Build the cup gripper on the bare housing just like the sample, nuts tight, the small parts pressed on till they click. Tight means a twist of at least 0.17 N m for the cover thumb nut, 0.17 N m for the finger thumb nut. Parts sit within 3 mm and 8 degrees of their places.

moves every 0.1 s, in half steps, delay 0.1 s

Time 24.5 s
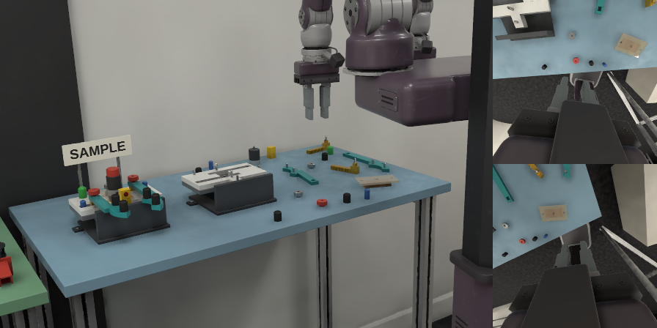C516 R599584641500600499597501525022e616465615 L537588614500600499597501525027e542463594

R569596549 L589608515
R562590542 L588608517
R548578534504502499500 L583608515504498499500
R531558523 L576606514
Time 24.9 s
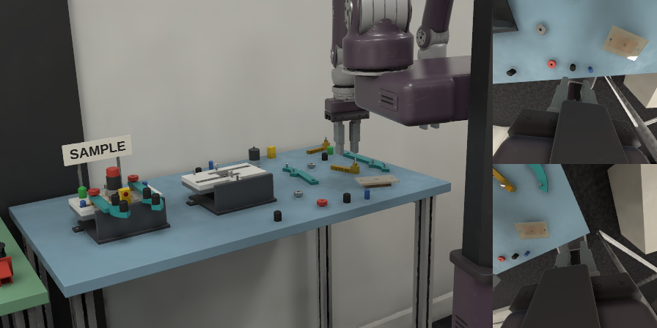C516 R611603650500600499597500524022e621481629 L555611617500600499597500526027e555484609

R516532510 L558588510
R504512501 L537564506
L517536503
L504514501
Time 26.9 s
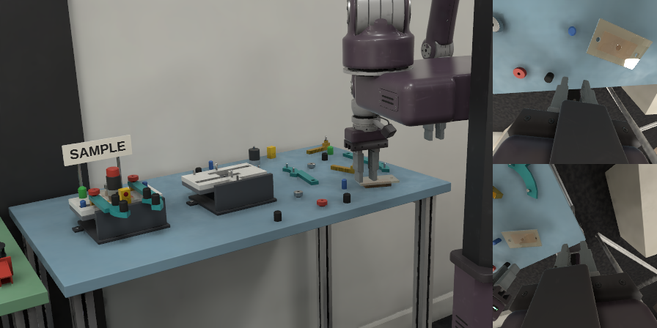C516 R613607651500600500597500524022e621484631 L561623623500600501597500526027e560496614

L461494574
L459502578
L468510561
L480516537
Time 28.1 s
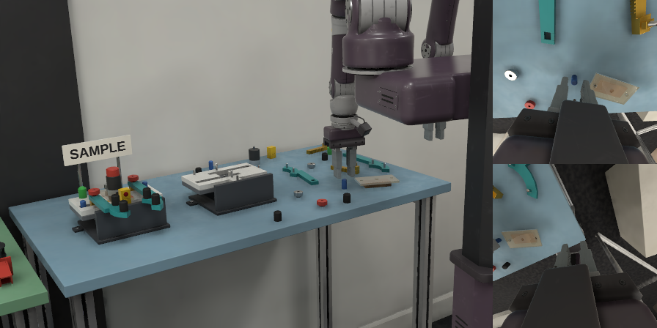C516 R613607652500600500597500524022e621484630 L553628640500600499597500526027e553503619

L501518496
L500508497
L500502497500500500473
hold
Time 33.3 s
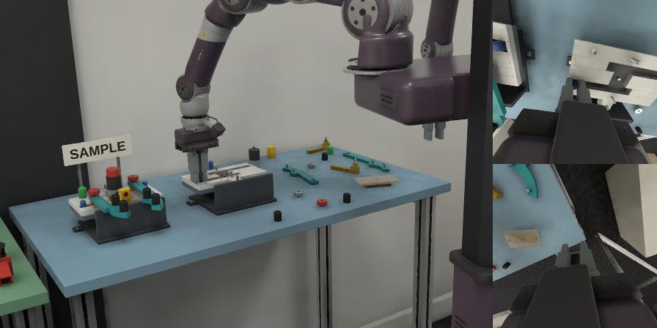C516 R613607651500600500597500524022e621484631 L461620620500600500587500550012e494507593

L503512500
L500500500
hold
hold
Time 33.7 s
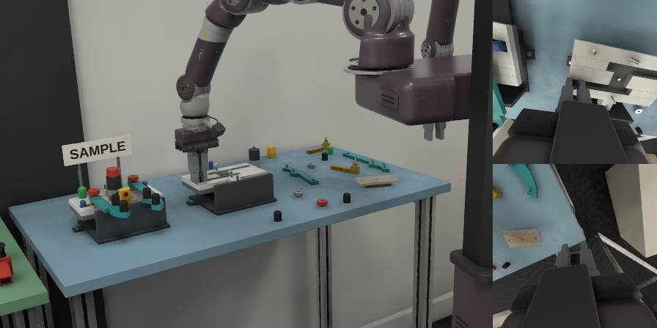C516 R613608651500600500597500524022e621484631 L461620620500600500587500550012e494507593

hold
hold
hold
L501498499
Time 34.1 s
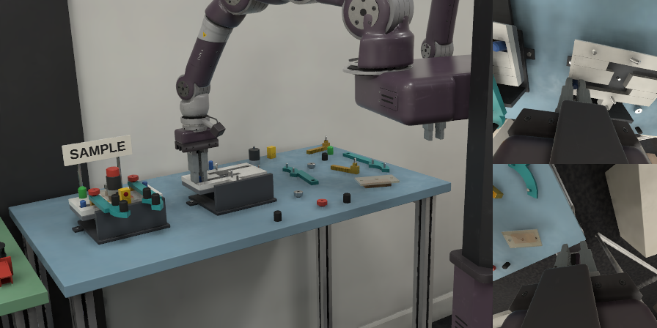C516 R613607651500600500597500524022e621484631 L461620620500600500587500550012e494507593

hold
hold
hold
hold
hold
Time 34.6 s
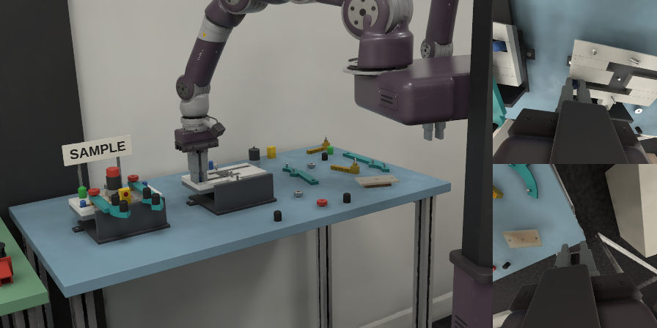C516 R613607652500600500597500524022e621484631 L461620620500600500587500550012e494507593

hold
hold
hold
L501498499500500500515
L501498499500500500509
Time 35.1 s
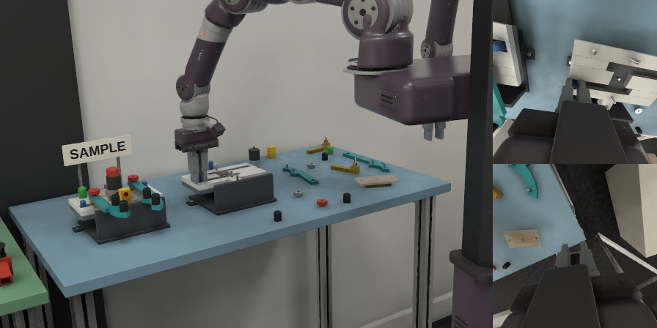C516 R613607652500600500597500524022e621484630 L461620620500600500587500550012e494507593

hold
hold
L504488499
L504472499
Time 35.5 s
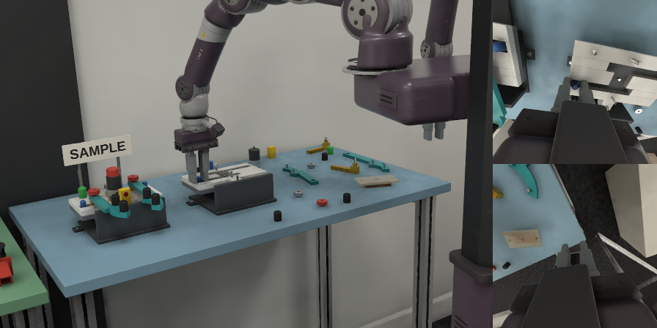C516 R612607652500600500597500524022e621484630 L460620620500600500587500550021e494507593

L504452499
L504434499
L503434497
L501448499
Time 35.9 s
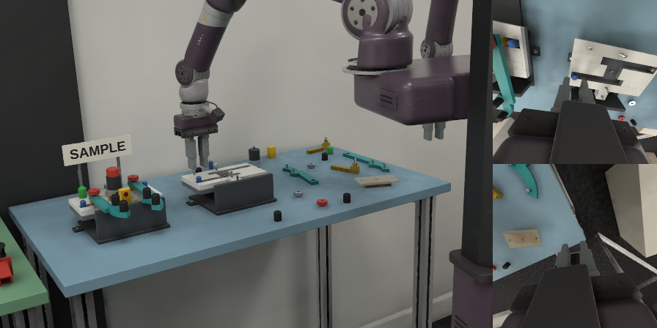C516 R613607651500600500597500524022e621484631 L461607620500600500587500550021e496496591

L501468499
L503484500
hold
hold
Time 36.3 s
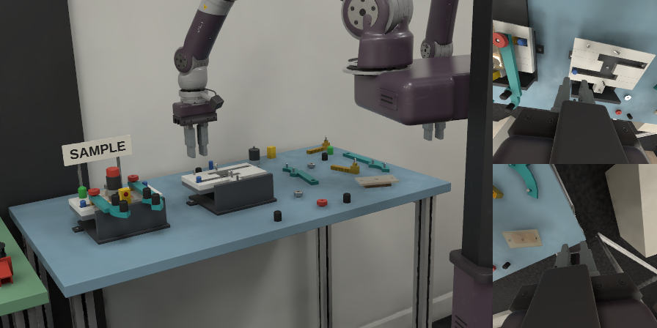C516 R612607652500600500597500524022e621484630 L461604620500600500587500550021e496493591

hold
B501500503
B504501511
B509503522
B514504534
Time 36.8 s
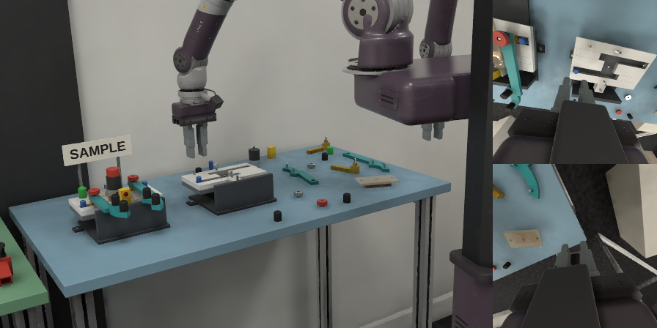C516 R611607652500600500597500525022e620484631 L460603619500600500586500551021e495493590

B519506546
B523507556
B526509565
L500498497 B528509570
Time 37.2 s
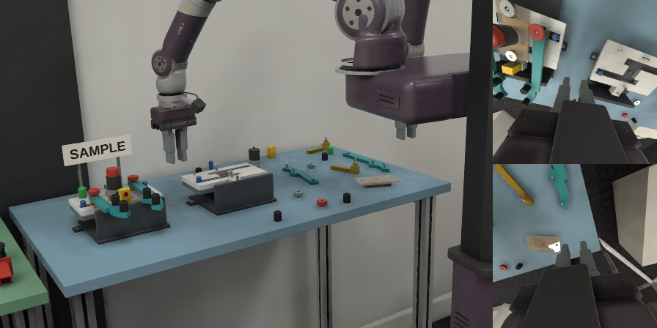C516 R593607659500600500593500537022e604484639 L447603607500600500579500562021e486494583

B531510576
B532511580
B532511581
B532511579
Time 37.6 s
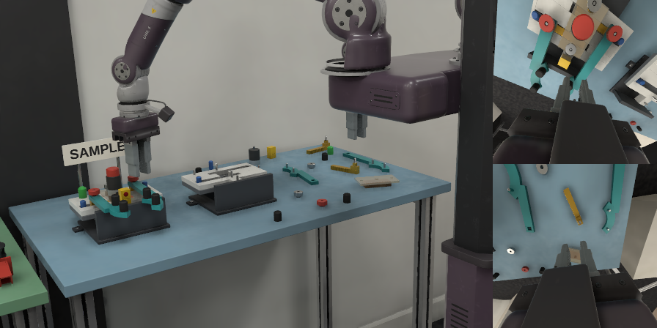C516 R560607665500600500583500556022e575484648 L429603582500600500564500577021e472493567

B531511577
B529510572
B526508565
L506496500499500501500 B522507556
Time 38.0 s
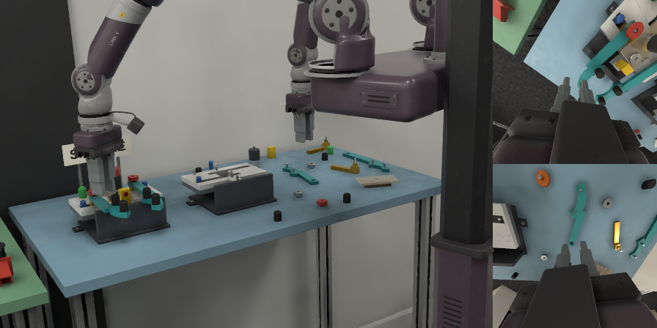C516 R522607663500600500566499575022e538484650 L415604550500600500543500590021e460493544

B518506546
B514504535
B510503523
B505501511
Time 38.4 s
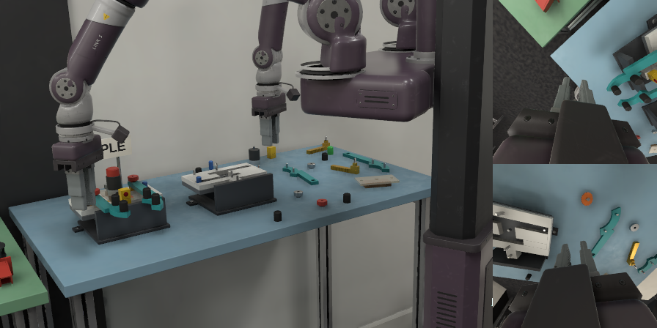C516 R505607658500600500557499582022e525484648 L412604534500600500532500595021e458493536

hold
hold
hold
hold
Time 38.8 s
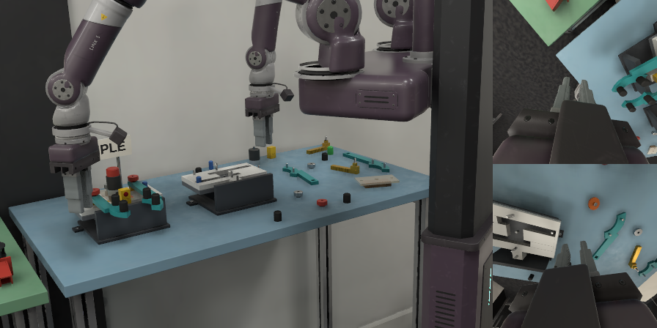C516 R502607657500600500555500583022e523484648 L412603532500600500530500595021e458493534

hold
R499500516
R497506534500498500500
R493526555500494500500
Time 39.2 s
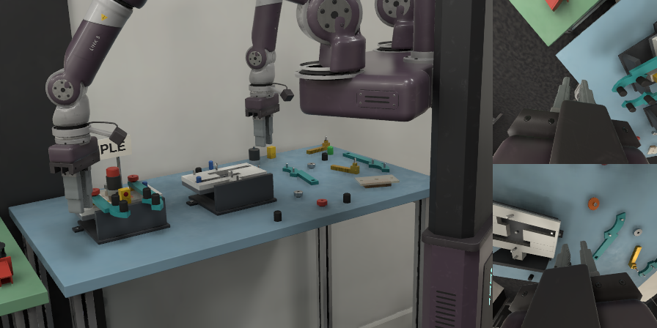C516 R502608658500600500555500583022e523484649 L411604532500600500530500595021e457493534

R489548568500494500500
R489560571500494500500
R489562565501494501500
R493552547501496501500
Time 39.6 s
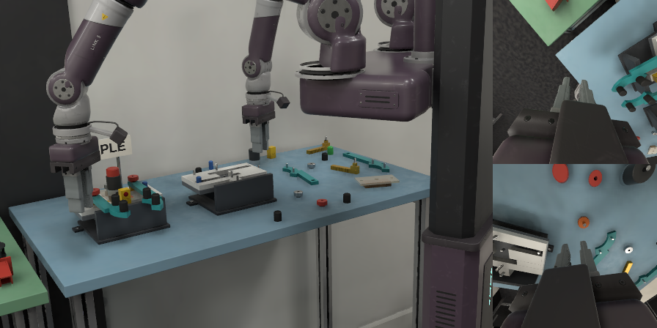C516 R499616671501600499552500585022e522495657 L411603532500600499530501595021e457493534

R497536525501498501500
R501518510
hold
hold
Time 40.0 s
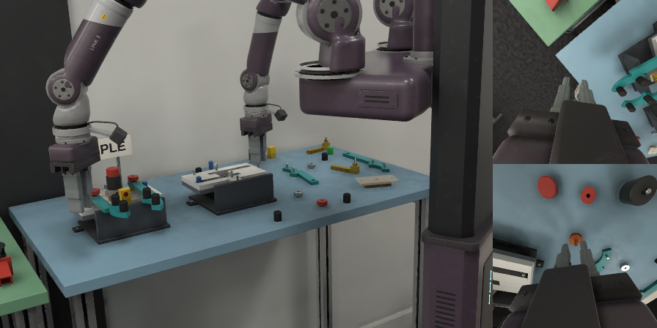C516 R498625678500600500550500587022e522504662 L411603532500600499530501595021e457493534

hold
hold
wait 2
R504498501
hold
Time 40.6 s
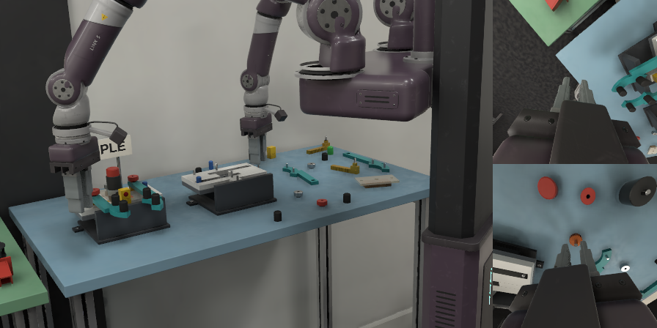C516 R497625678500600500550500586022e522504662 L411604532500600499530501595021e457493534

hold
hold
R503512503
R503524503
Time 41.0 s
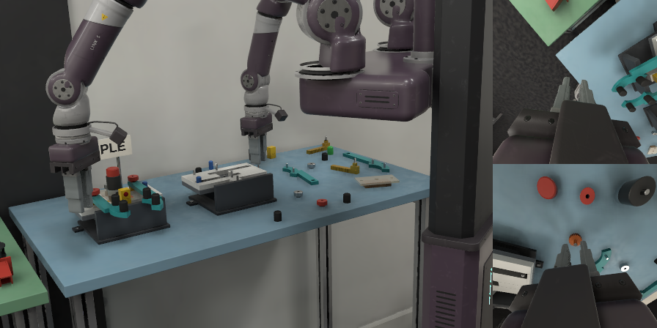C516 R498626678500600500550500586022e522505662 L411604532500600500530501595021e457493534

R504528501
R503522500
R503516500
R503508500
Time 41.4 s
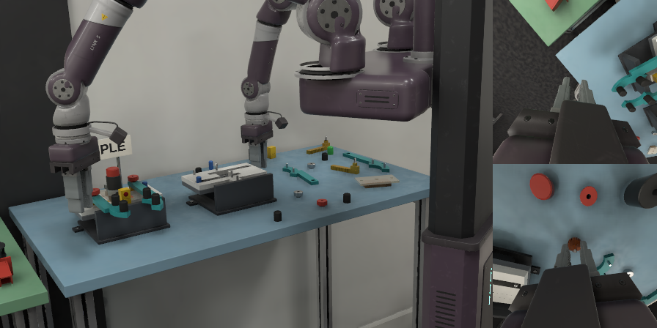C516 R498631678500600500550500586022e521510662 L411604532500600499530501595021e457493534

hold
R501500501500500500478
hold
hold
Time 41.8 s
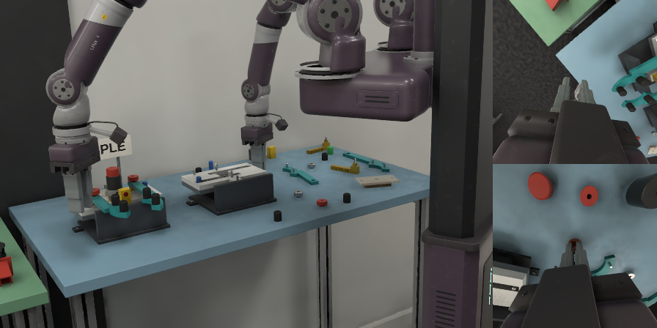C516 R498631678501600500550500586007e521511662 L411604532500600499530501595021e457493534

hold
R503496500
R501478499
R499456493
R489434472
R474424446
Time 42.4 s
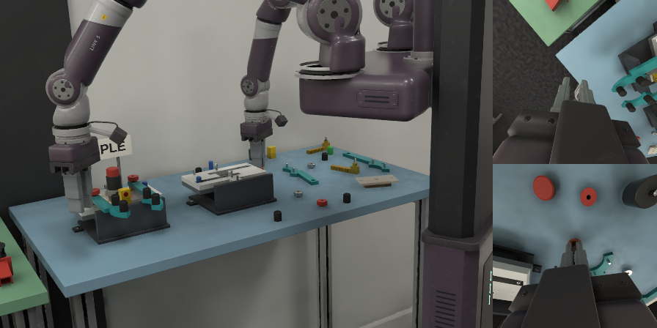C516 R497625677500600500550500586007e521503660 L411604532500600499530501595021e457493534

R460428418
R449442398
R443460387499500501500
R440476384
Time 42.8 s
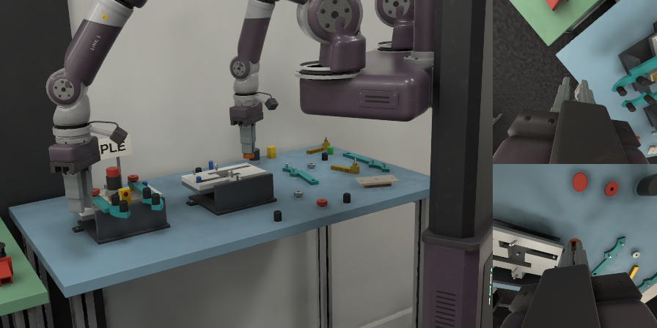C516 R490613663500600501550499586007e518493649 L411604532500600499530501595021e457493534

R446492390
R453506403
R467516431
R482522459
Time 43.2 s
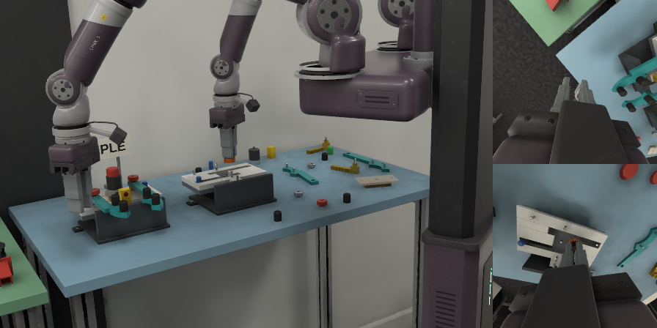C516 R477611638500600501550499586007e511494631 L411604532500600499530501595021e457493535

R493514482
hold
R503500500
hold
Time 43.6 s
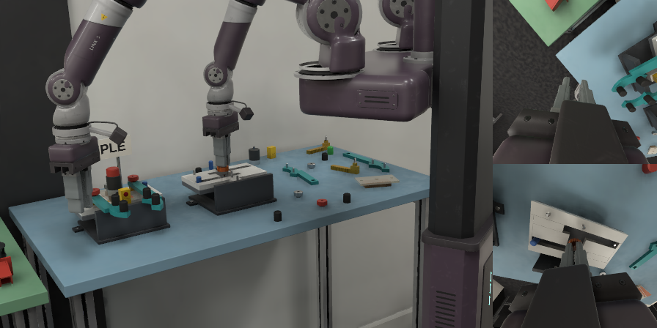C516 R475614635500600500550500586007e510496630 L411604532500600499530501595021e458493535

hold
hold
R504500501
R504504501
R506508503
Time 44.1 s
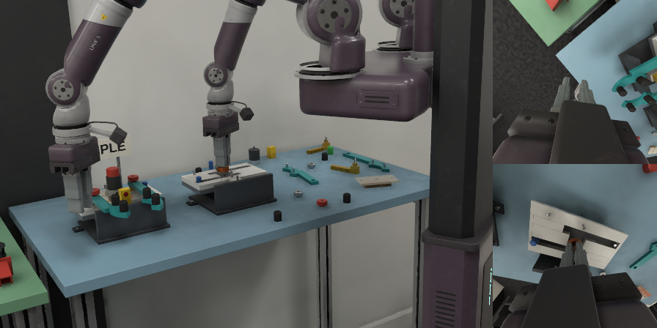C516 R475614635500600500550500586007e510497630 L411604532500600500530501595021e457493534

R504510501
R504510501
R503508500
R501508501
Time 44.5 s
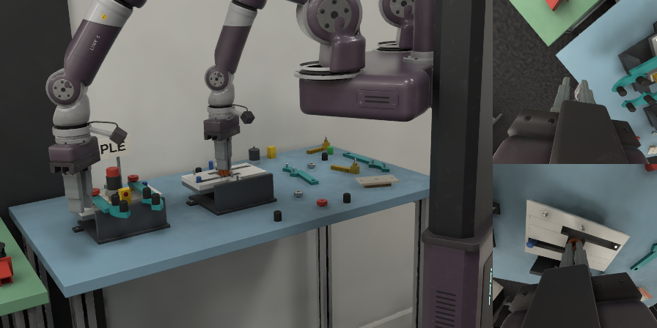C516 R476616635500600500550500586007e510498630 L411604532500600499530501595021e457493534

R503508500
R503508500
R503510500
R503508500
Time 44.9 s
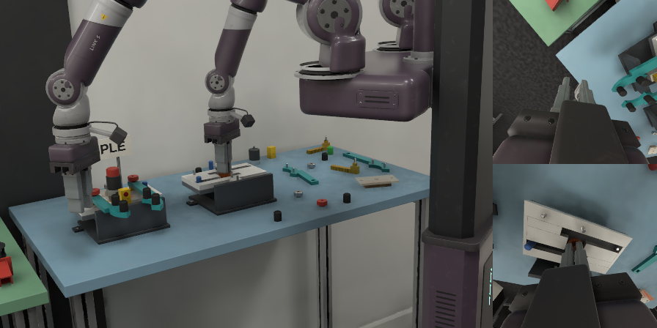C516 R475618635500600500550500586007e509500630 L411604532500600499530501595021e457493534

R503498500
hold
hold
hold
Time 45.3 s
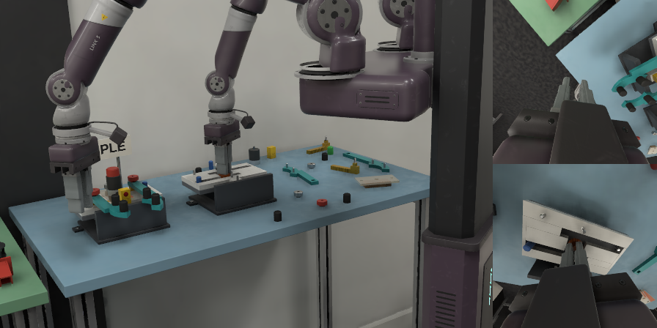C516 R475619635500600500550500586007e509501630 L411604532500600499530501595021e457493534

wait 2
R503498500500500500514
R501498501499500501509
R501494501
R504476501
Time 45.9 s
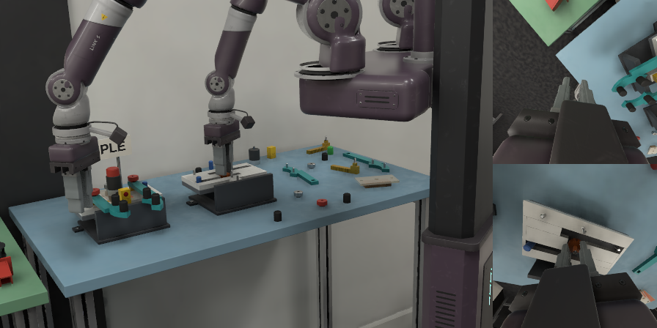C516 R475619635500600500550500587016e509501630 L411604532500600500530501595021e457493534

R513458504500500500512
R548454520500502500500
R586464535499506499500
R612478546499508499500
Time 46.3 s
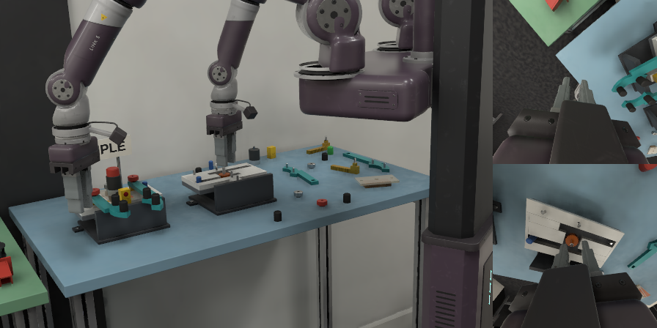C516 R479612637499600500551500586028e512493631 L411604532500600500530500595021e457493534

R623490552501508499500
R626498555501508499500
R627502553500510497500
R627506553500510497500
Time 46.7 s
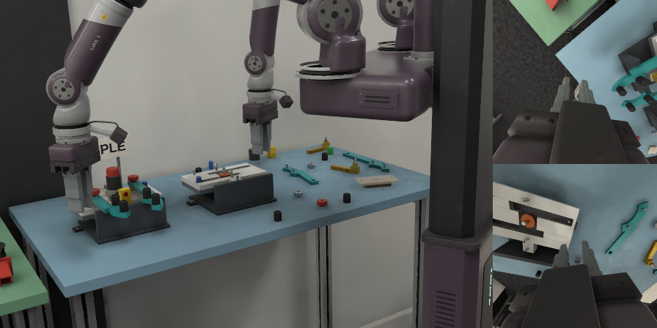C516 R507609648499600500556501583028e523484645 L411604532500600500530500595021e457493534

R626510552500508500500
R630512553500508500500
R627514553499510499500
R626516555500510497500
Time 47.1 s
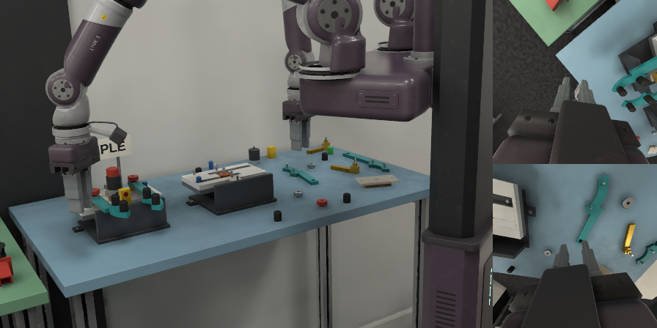C516 R529611658499600499561501579028e533484657 L411604532500600500530500595021e457493534

R626520552503508497500
R617526549503508497500
R608532545503508497500
R578532532
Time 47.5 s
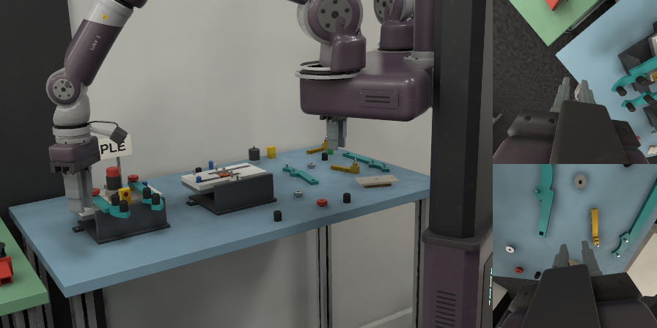C516 R554615669499600499566502575028e553489674 L412603532500600500530500595021e457493534

R548530520503504497500
R523518508
hold
hold
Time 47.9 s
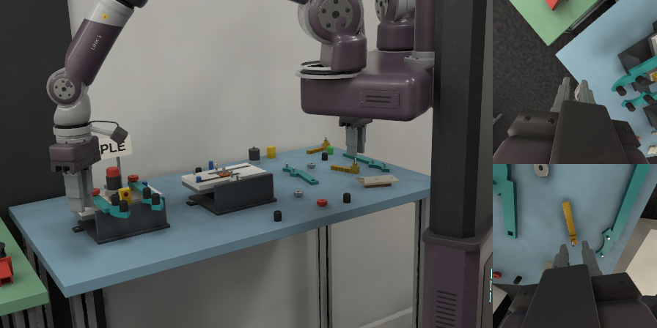C516 R566621674500600500568501573028e564495680 L412603532500600499530501595021e457493534

hold
hold
hold
hold
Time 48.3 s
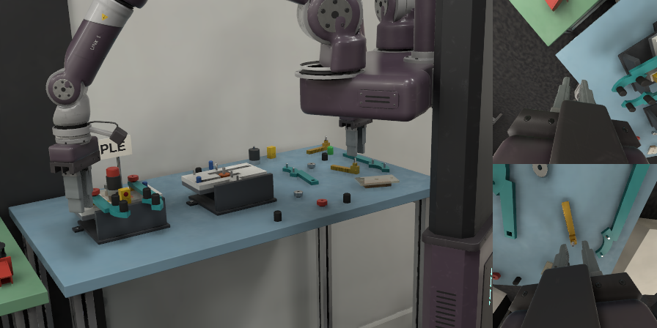C516 R565621673500600500568500573028e564495680 L411603532500600499530501595021e457493534

R500500500
R500502500
hold
hold
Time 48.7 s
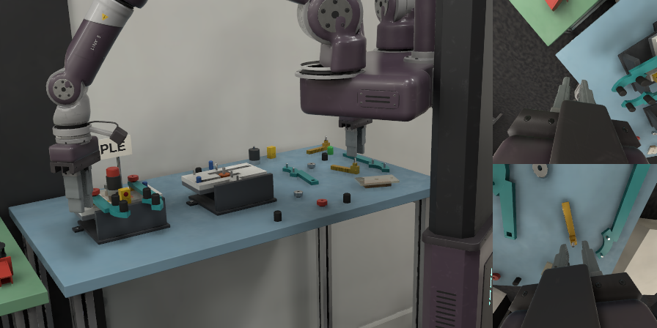C516 R565622674500600500568500573028e564495680 L411603532500600499530501595021e457493534

hold
R500504497
R496510496
R496518496
R500526497
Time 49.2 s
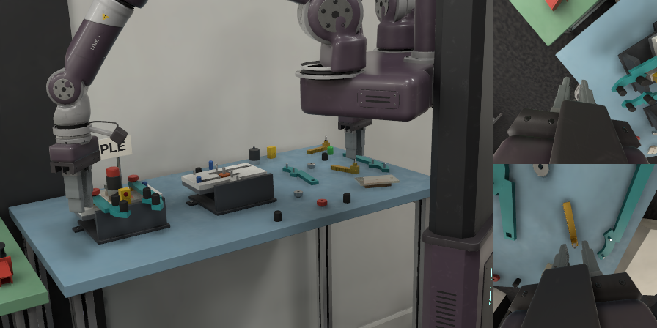C516 R564624673500600500568500573028e563497681 L411603532500600499530501595021e457493534

R503530497
R503530500
R503522500
R501514499
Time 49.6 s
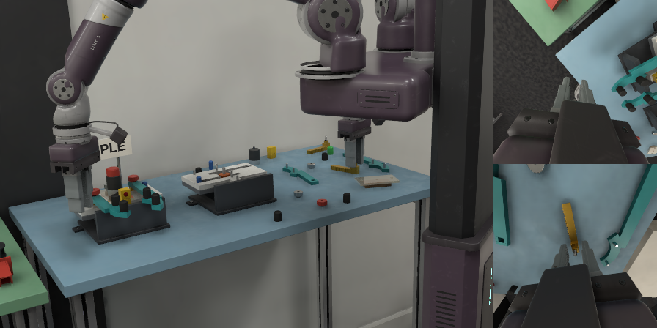C516 R564630673500600500568500573028e562503682 L411603532500600499530501595021e457493534

R501506499500498500500
R501500499500498500472
hold
hold
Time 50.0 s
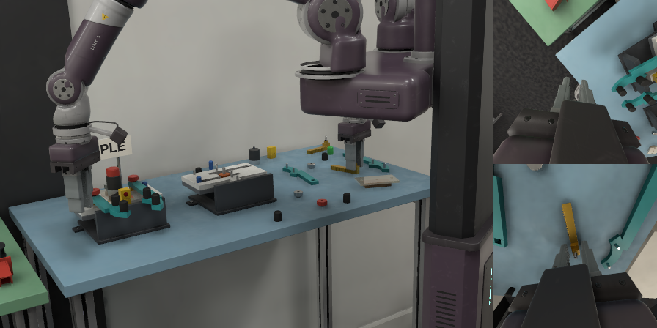C516 R564631673500600500567500574013e562505682 L411603532500600499530501595021e457493534

hold
R501496499500502500500
R493482496500506500500
R482466490500510500500
R455454477499524501500
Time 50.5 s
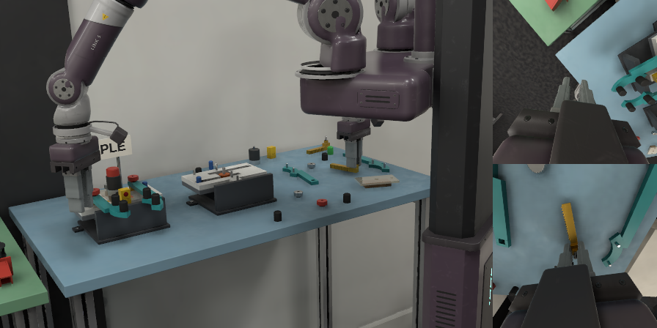C516 R563627672501600500570500571013e560501681 L412603532500600499530501595021e457493534

R429450463499538501500
R411452454499548501500
R402456448500554503500
R398460446499556504500
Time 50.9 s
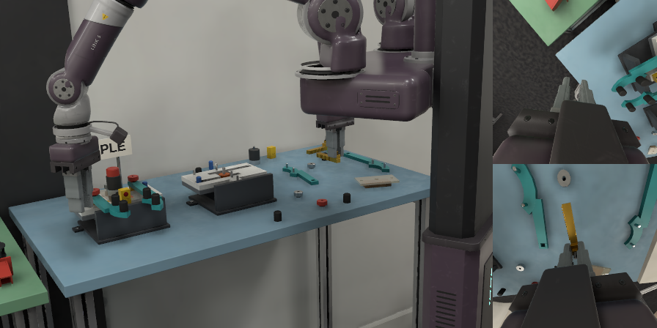C516 R548619665501600500587499549013e547493672 L411603532500600499530501595021e457493534

R398464446497556503500
R399466448497556503500
R398468449499556504500
R404472452500554503500
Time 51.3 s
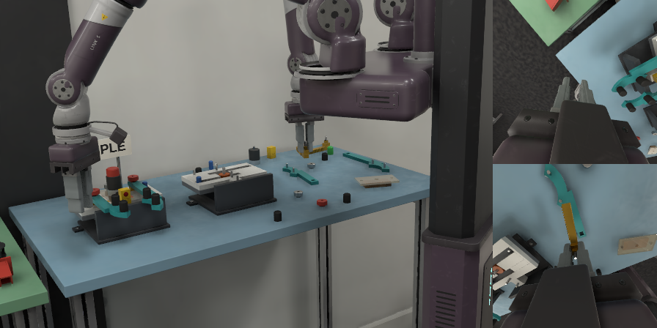C516 R523611652501600500600499504013e528484650 L411603532500600499530501595021e457493534

R412478455499550501500
R411480454499550501500e470492442
R399478451499554501500e472500441
R397480448499558501500e472506443
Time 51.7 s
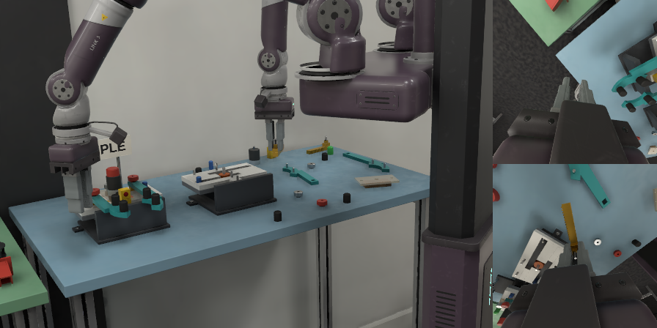C516 R507607643501600500596499472013e523482640 L411604532500600499530501595021e458493534

R395484447500558503500
R392492447500558503500
R392498447499558501500
R401510449499556501500
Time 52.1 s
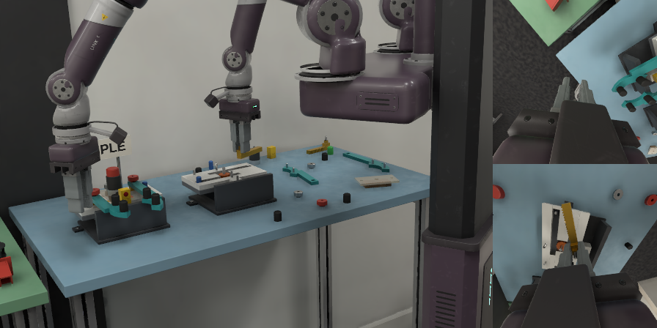C516 R484605632501600500576499435013e516485629 L411603532500600499530501595021e458493534

R412524455500550503500
R436534468500536503500
R465538482500520503500
R487528493500510503500
